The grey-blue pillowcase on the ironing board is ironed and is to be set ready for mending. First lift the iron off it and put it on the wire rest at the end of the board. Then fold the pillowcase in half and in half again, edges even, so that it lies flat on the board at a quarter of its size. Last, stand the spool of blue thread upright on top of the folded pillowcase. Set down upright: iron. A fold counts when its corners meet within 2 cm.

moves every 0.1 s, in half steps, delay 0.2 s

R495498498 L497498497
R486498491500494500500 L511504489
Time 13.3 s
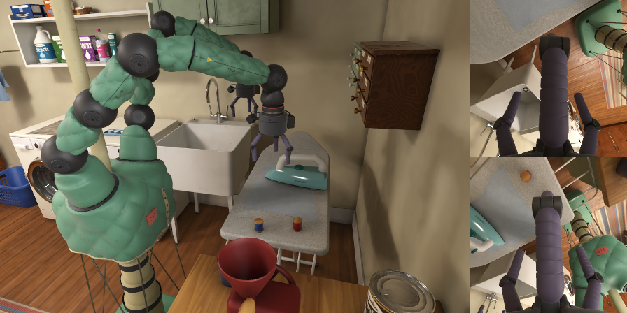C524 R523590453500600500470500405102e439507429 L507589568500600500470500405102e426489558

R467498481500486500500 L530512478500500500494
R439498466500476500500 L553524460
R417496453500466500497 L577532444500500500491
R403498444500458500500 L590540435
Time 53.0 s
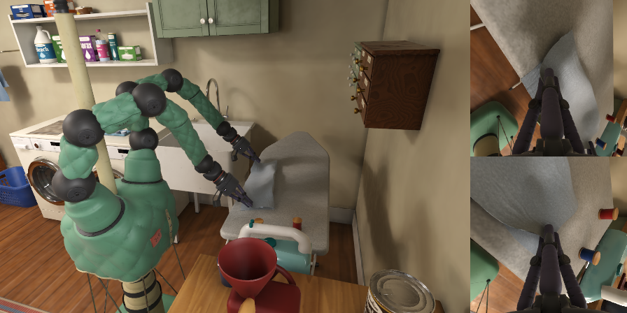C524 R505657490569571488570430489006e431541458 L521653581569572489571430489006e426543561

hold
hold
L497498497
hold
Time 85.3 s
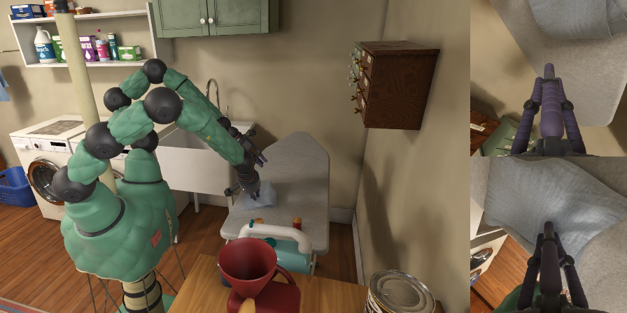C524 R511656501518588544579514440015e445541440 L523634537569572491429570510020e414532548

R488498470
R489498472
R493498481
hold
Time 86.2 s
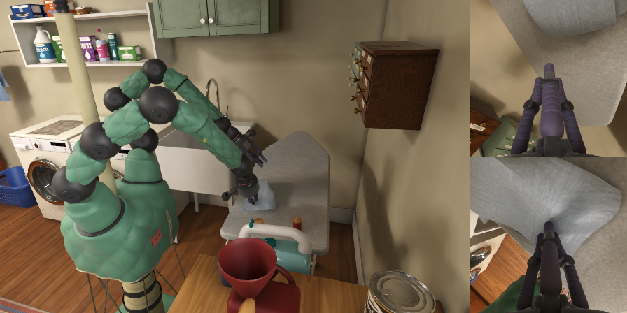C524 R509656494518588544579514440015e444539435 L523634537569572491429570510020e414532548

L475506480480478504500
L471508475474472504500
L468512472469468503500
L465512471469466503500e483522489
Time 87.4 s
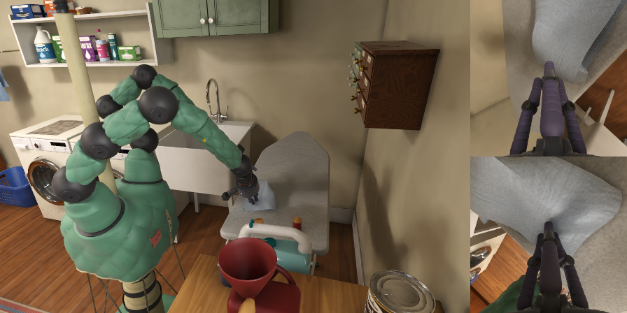C524 R509656494518588544579514440015e444539435 L509640525569572491436554445026e404536545

L468514474469470503500e499512496
L473514476472472505500
L480520478480480504500
L488526481490488502500e521518494
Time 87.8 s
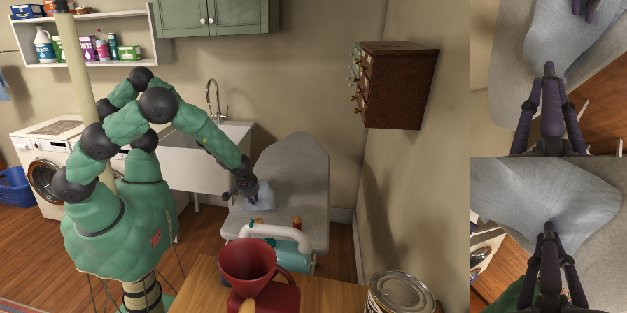C524 R509656494518588544579514440015e444539435 L504643521569572491448541425026e400538544

L495534483e536522492
L500536483e542522492
L505534485500500500500e545520493
R497496497 L508528488e545518493
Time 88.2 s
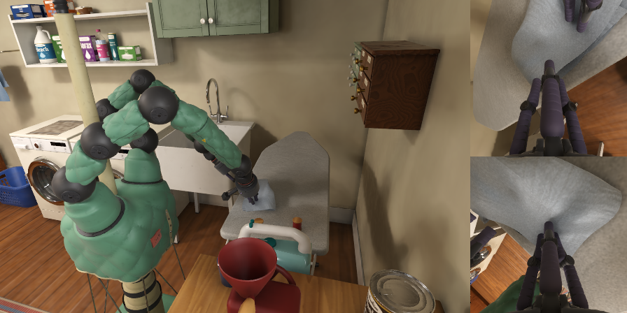C524 R509656494518588544579514440015e444539435 L503648518569572492453535419030e401541544

R497486497 L511520489e545514495
R497476497 L512514491e542510497
R505470496 Le532508498
R512470493 L502502495
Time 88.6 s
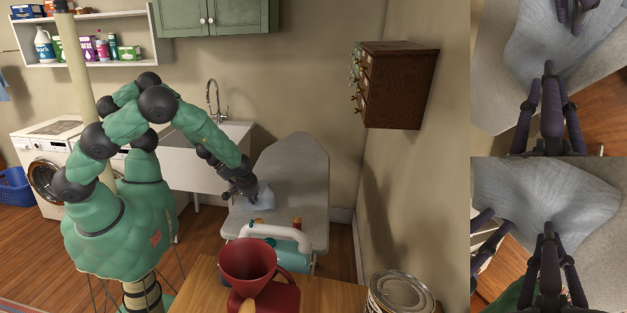C524 R509655494518588543579514440016e444539435 L505654516569572492453535419030e407543543

R527478487 L499500492
R540486482 L499498486e523500499
R551492478 L496500480e527500498
R553494477 L496500478e530496499
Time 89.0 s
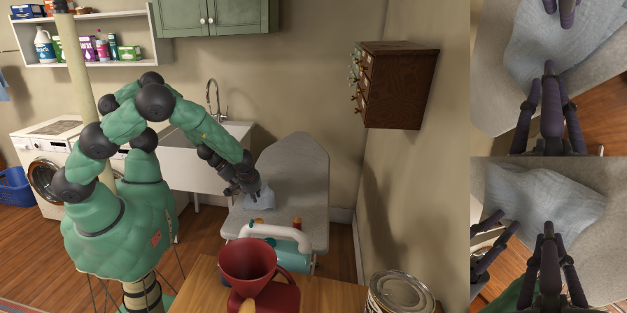C524 R512651493518588543579514440017e443537435 L505654515569572492453535419030e410543543

R549494477 L496498478e529498497
R541492480 L496498478e529500497
R528494485 Le523502498
hold
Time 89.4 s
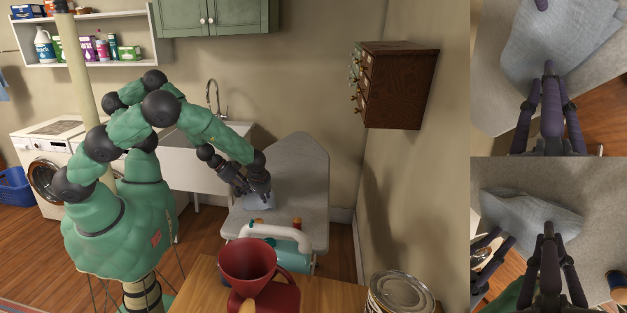C524 R522650490517588543579514440017e446541433 L505654512568572492453536419030e414541543

R501498497 L500498494
hold
hold
hold
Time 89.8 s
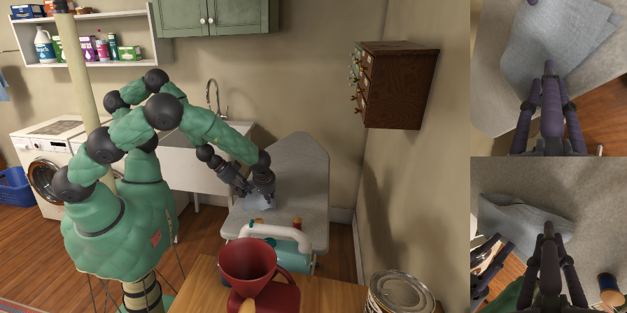C524 R525650488518588543579514440017e447543433 L505654511568572492453535419030e415541543

hold
R496506500
R494516500
R489522500
R487520501
R486518501
R486516503
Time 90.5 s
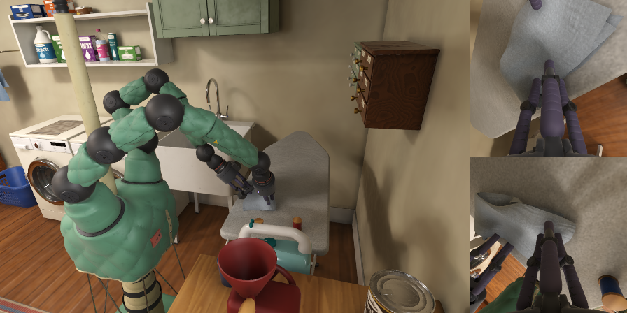C524 R524652489518588543579514440017e448544433 L505654511568572492453535419030e415541543

R486514503
R486510503
R490506502
hold
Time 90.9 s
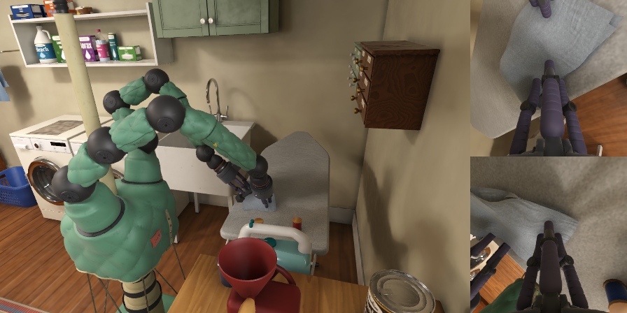C524 R522655489518588543579514440017e448545433 L505654511568572492453535419030e415541543

hold
R496500500500500500500
hold
hold
hold
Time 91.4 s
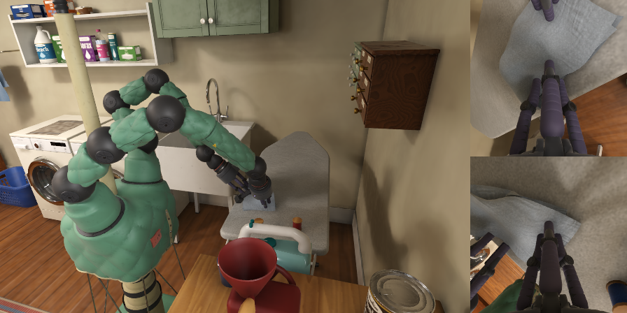C524 R521656489518588543579514440017e448545434 L505654511568572492453535419030e415541543

hold
Re501522508
hold
Re495526509
Re493530509
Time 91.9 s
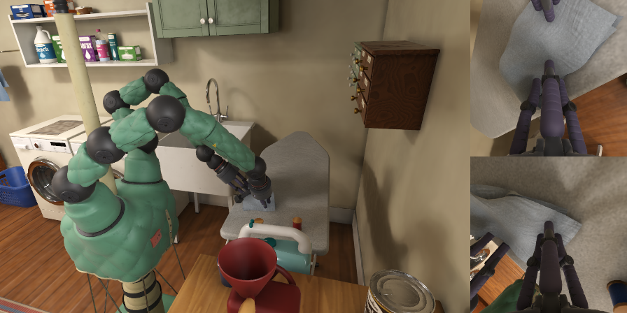C524 R521656490518588543579514440017e448545434 L505654511568572492453535419030e415541543

hold
Re493530509
Re493530509
Re491532510
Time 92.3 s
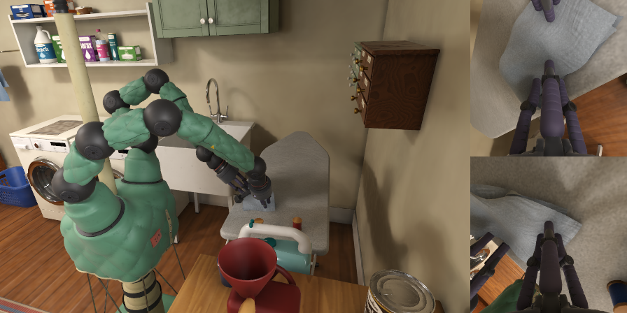C524 R521656490518588543579514440017e446548434 L505654511568572492453535419030e415541543

Re489536511
Re489536511
Re489536511
Re492538512
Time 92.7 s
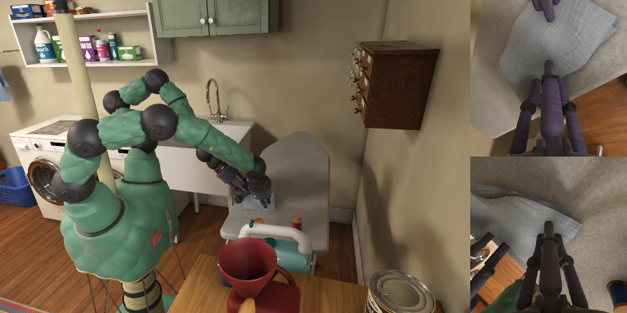C524 R521656490518588543579514440017e443551435 L505654511568572492453535419030e415541543

Re490540513
R497488499
R497474499
R495462498
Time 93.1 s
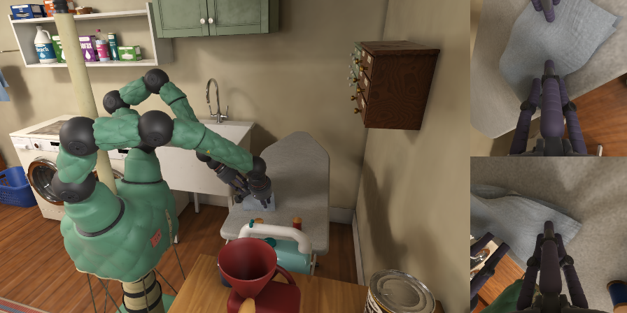C524 R521656490518588543579514440017e439556436 L505654511568572492453535419030e415541543

R492458497499500498500
R482464492499502492500
R472472489499504481500
R457480483499506470500
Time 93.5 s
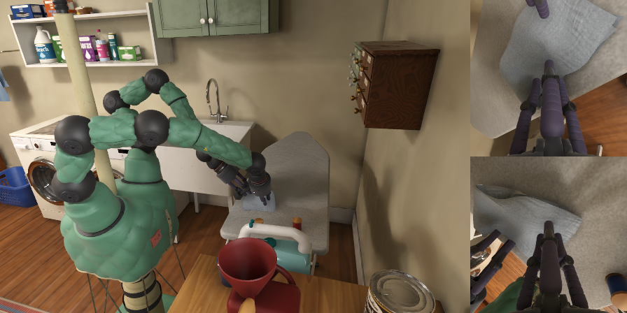C524 R521651490518588543579513440017e436554436 L505654511568572492453535419030e415541543

R444486479497508465500
R437492477497510460500
R434498481497510460500
R440506483497510460500
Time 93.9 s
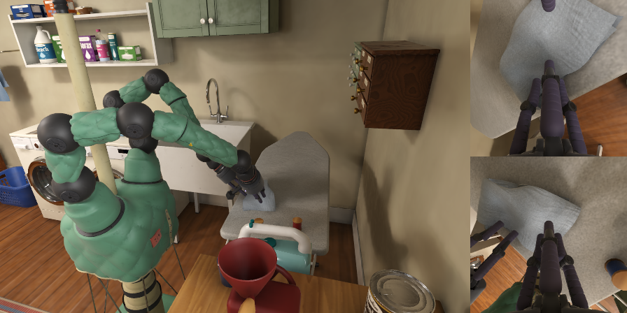C524 R515648487532585542578501437017e426547432 L505654511568572492453535419030e415541543

R447512484497508465500
R452520482495508465500
R455524483496508467500
R453528488498508467500
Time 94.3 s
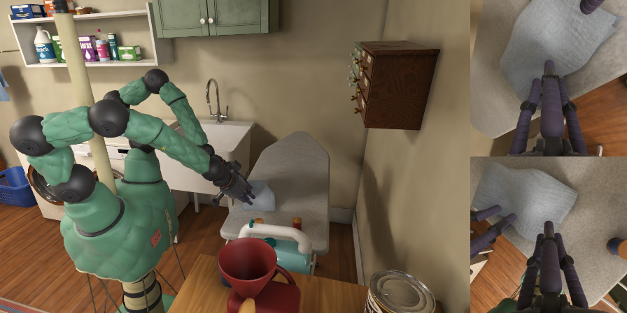C524 R505648484554575538572483433017e410546430 L505654511569572492453535419030e415541543

R457526493499506470500
R464522495501506474500
R478512494500504483500
hold
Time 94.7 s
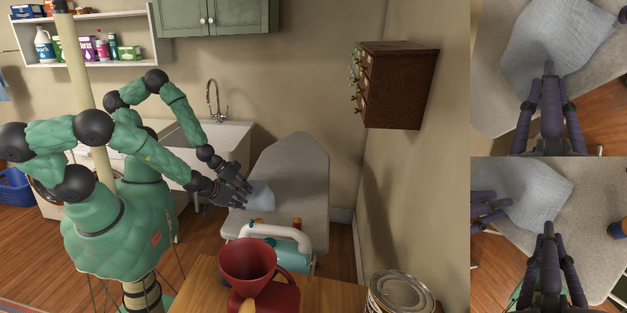C524 R497653483569564534564468430017e401551430 L505654511568572492453535419030e415541543

R494500496
hold
hold
L498498494
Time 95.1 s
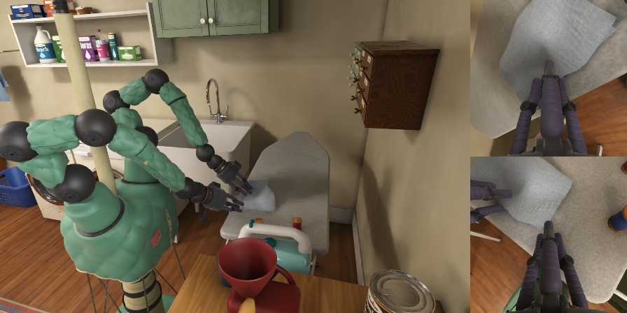C524 R495654482574559532560463429017e402551430 L505654511568572492453535419030e415541543

L496498491e516502498
L493500488e521500498
L492500486e523500498
L492500486e523500498
L492500484e521498498
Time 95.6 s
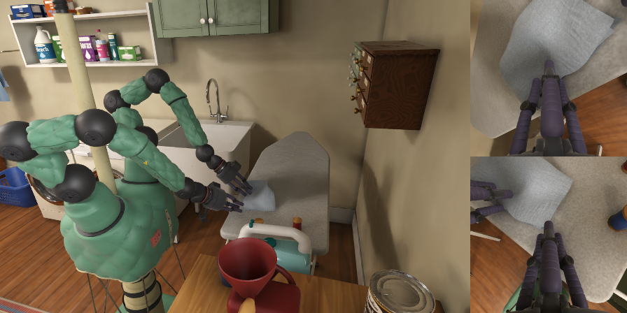C524 R495654482574559532560463429017e402551430 L505654510569572492453535419030e417540543

Le518504497
hold
hold
hold
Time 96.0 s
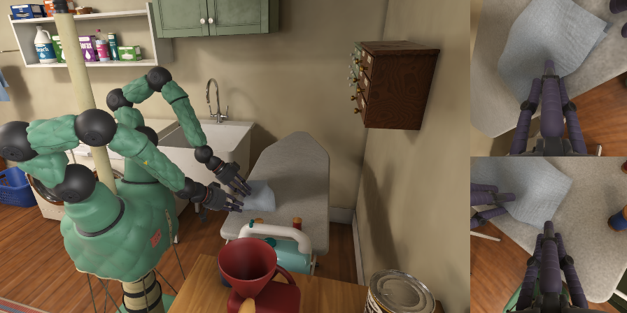C524 R495654482574559532560463429017e402551430 L504654509569572492453536419030e419539543

R497498499 L497488497
L500478500497500499525
L507468508
L515464518499500498540
L520466524500500500540
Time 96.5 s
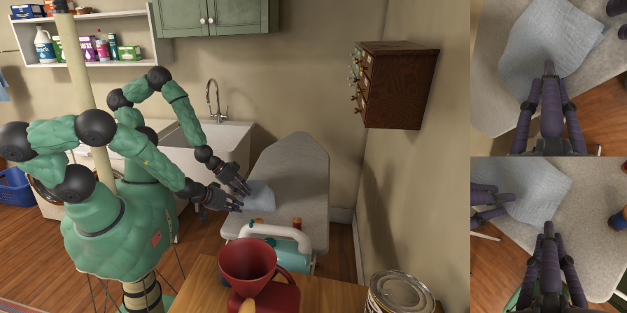C524 R495655482574559532560463429017e402551430 L503653508569572492453535419030e418538543

L523470525500500500540
L522482528500500500540
R497498497 L522492530500500500527
L521504531
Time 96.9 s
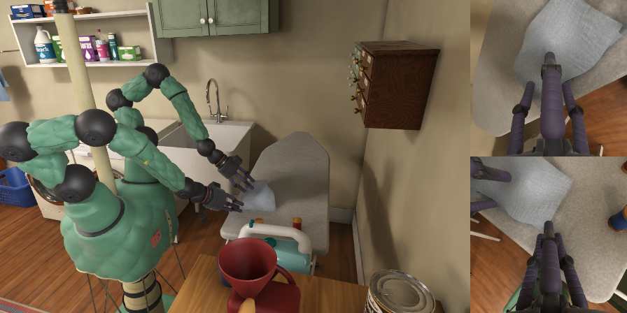C524 R495654482574559532560463429017e402551430 L507648512569572491453535419063e416535545

L521510526
L518512514
L520506503
L517506495
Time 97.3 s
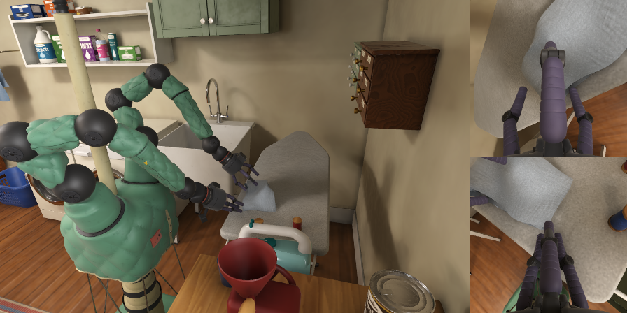C524 R495655482574559532560463429017e402551430 L511648517569572491453535419090e417536545

L512506493
L505506490
L499500486
L495498481
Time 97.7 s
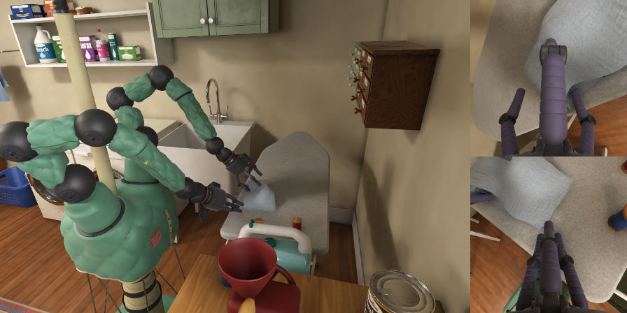C524 R495655482574559532560463429017e402551430 L515650518569572491453534419090e420538545

L491498478
L491498478
L492498480
L495498483
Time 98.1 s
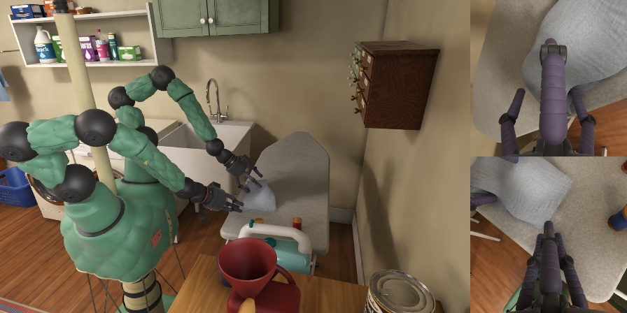C524 R495655482574559532560463429017e402551430 L515651515569572491453535419090e422538544

hold
L498498494
hold
hold
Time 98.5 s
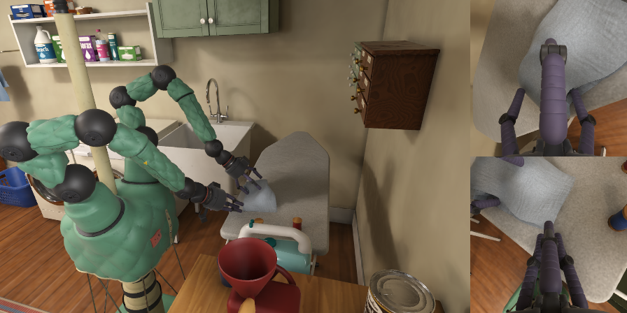C524 R495655482574559532560463429017e402551430 L514651513568572491453535419090e423538544

L497498493
L495498487
L493498483
L493498481
L495498481
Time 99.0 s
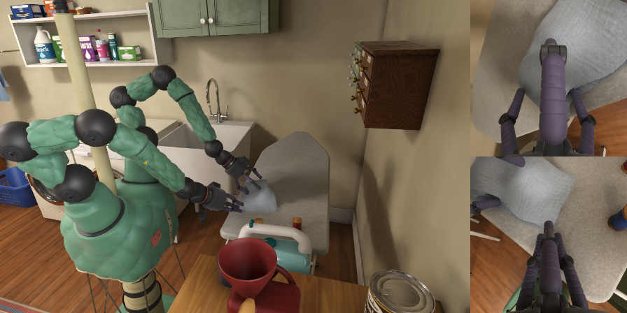C524 R495655482574559532560463429017e402551430 L514651512568572491453535419090e423538544

L495498483
L495498483
L495498483
hold
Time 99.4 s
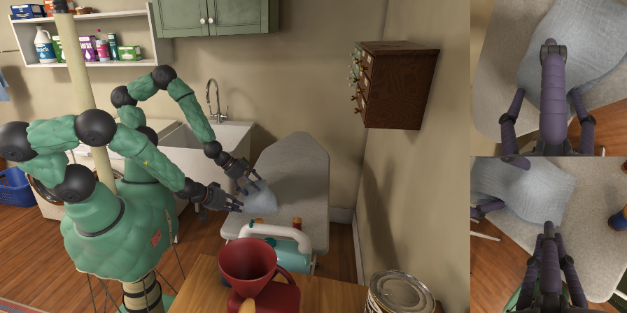C524 R495655482574559532560463429017e402551430 L513651510568572491453535419090e424537543

L496498491
hold
hold
hold
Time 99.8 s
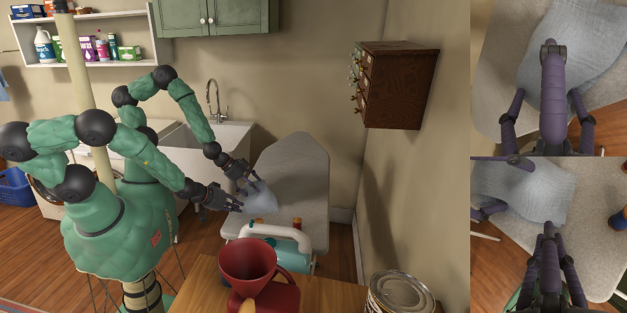C524 R495655482574559532560463429017e402551430 L513651508568572491453535419090e425537542

L494490496
L488482496
L478470498
L470462499499500498489
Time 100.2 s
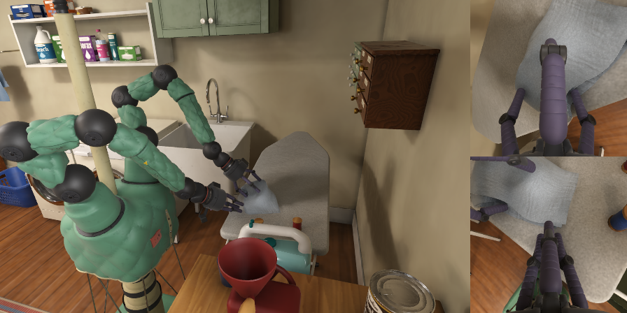C524 R495655482574559532560463429017e402551430 L512650508568572491453535419090e424537542

L470452499
L478446498500500500465
L500438494
L522442491500500500460
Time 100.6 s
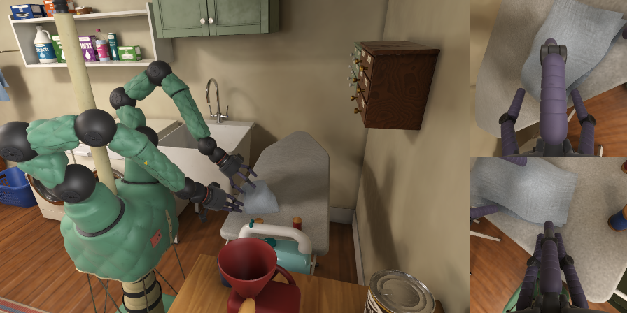C524 R495655482574559532560463429017e402551430 L508644508569572491453535419090e419533544

L551464489500500500460e541490495
L570490486500500500466e565510485
L576508485e574524480
L566512487
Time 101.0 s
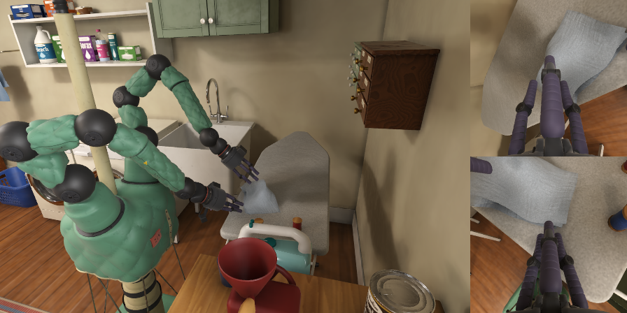C524 R495654482574559532560463429017e402551430 L513636506569572491453535419035e419527545

L542506492
hold
hold
hold
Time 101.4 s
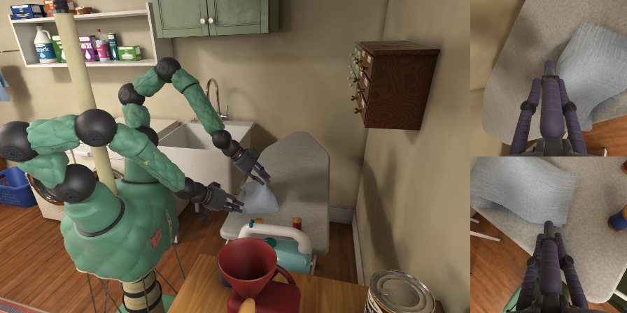C524 R495655482574559532560463429017e402551430 L524638505569572491453534419030e429530542

hold
L498510501
L499522503
L500532504
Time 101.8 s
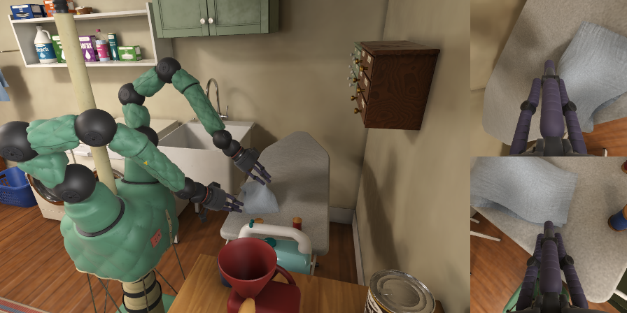C524 R495655482574559532560463429017e402551430 L524638505569572491453535419030e429531542

L500532506
L498526511
L497518514
L496512517
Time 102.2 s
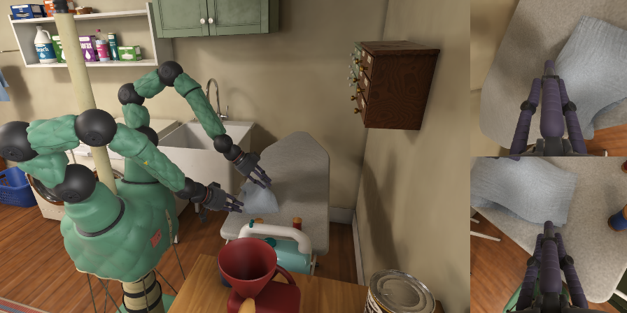C524 R495655482574559532560463429017e402551430 L524644506569572491453535419030e431534542

L495510519
L495508519
L495510519
L497510519
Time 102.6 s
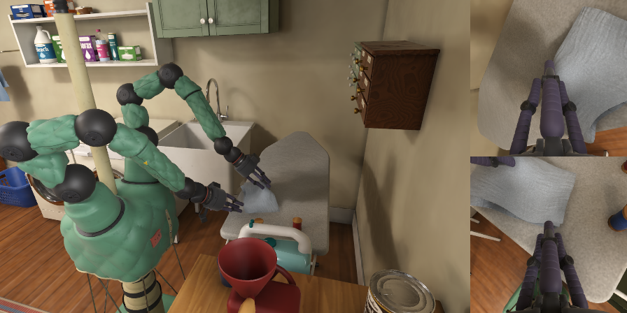C524 R495655482574559532560463429017e402551430 L524646509569572491453535419030e431536542

L497508519
L497504514
hold
hold
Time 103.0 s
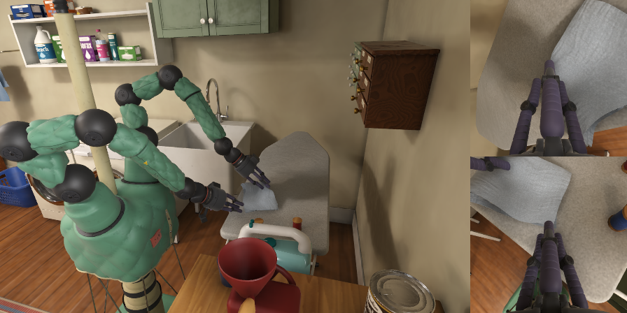C524 R495655482574559532560463429017e402551430 L524648512569572491453535419030e430538543

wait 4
L498500505
L500502511
L500498515
L499488513502498499500
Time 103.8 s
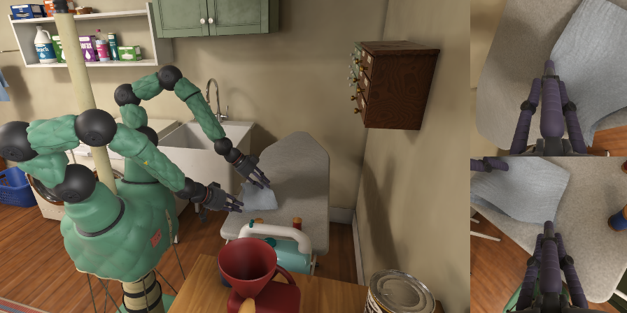C524 R495655482574559532560463429017e402551430 L524649513569572491453535419030e429538543

L497472508
L494456502502500499510
L484450498
L473450496500500500540
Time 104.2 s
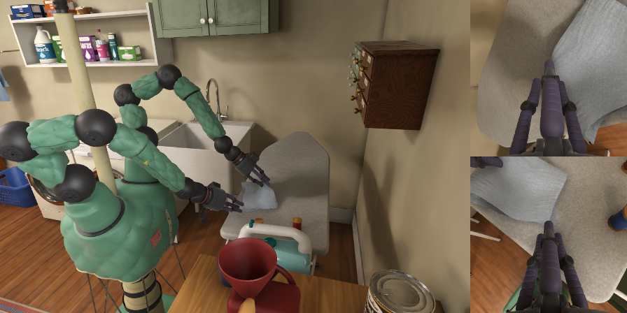C524 R495655482574559532560463429017e402551430 L524647516569572492454535419030e428537544

L448462493500500500540
L427476490500500500540
L420498488500500500537e449500503
L427514490
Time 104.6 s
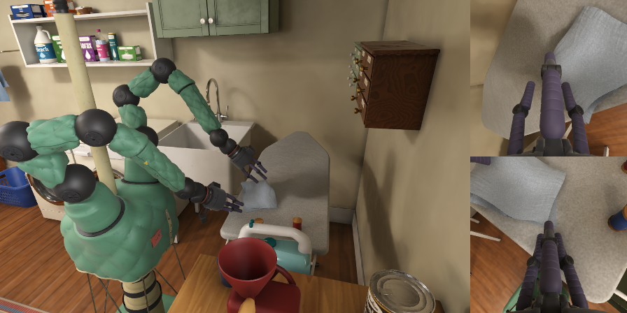C524 R495655482574559532560463429017e402551430 L518640515569572492454535419063e423531546

L443530492
L457536495
L473528498
hold
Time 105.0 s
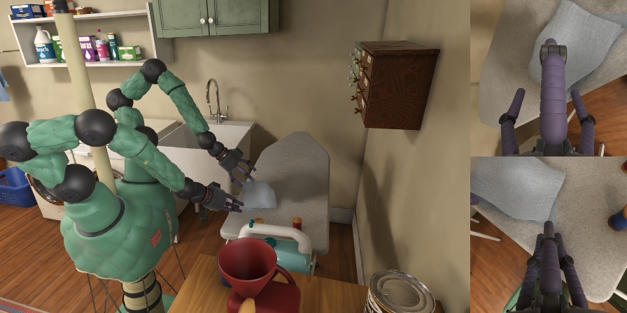C524 R495655482574559532560463429017e402551430 L507642514569572492454535419090e414531546

hold
hold
L509504505
L520512512
L527516515500502500500
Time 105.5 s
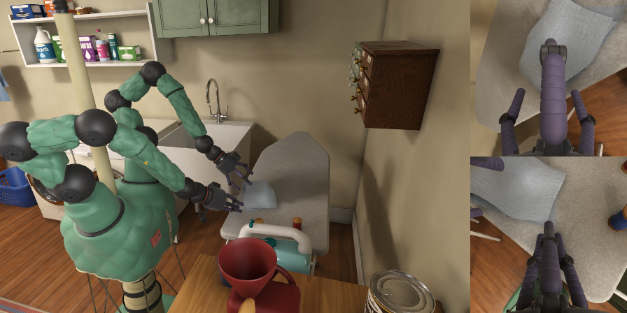C524 R495655482574559532560463429017e402551430 L505645514569572492454535419090e413534545

L527516513
L522514506
L520510501500500500500
L511508496
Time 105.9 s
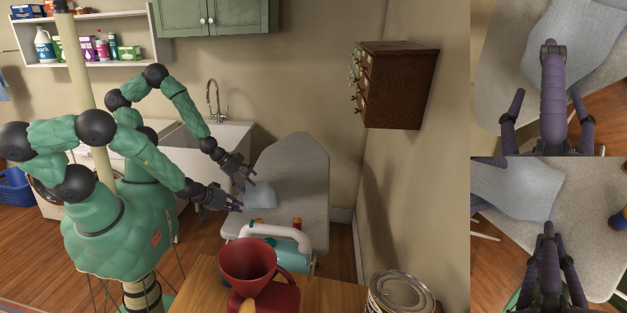C524 R495655482574559532560463429017e402551430 L509648516569572491453535419090e416536545

L503506492
L497504486
L495500483
L494498479
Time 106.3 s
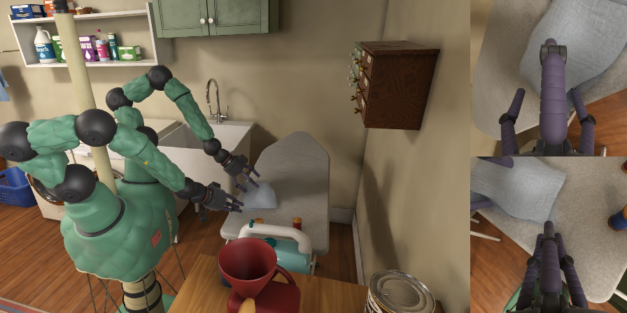C524 R495655482574559532560463429017e402551430 L512650516569572491453535419090e419538545

L493498477
L492498475
L494498479
L495498483
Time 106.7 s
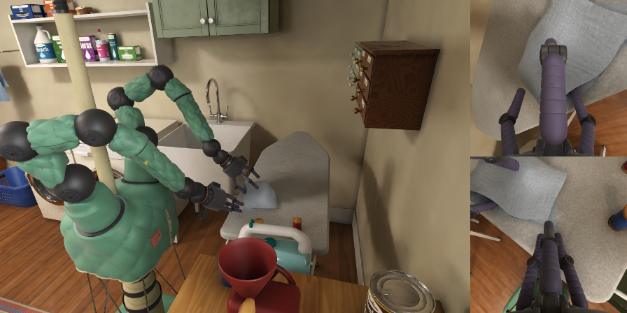C524 R495655482574559532560463429017e402551430 L511651514569572491453535419090e420538544

hold
hold
L499498496
hold
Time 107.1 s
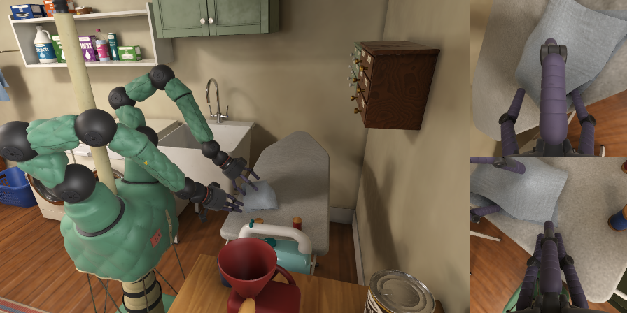C524 R495655482574559532560463429017e402551430 L511651511568572491453535419090e421537543

R497496499500500500503e517498504
R503494503503498507500e527490502
R509492507507494517510e540482499
R517488511508490527500e552472497
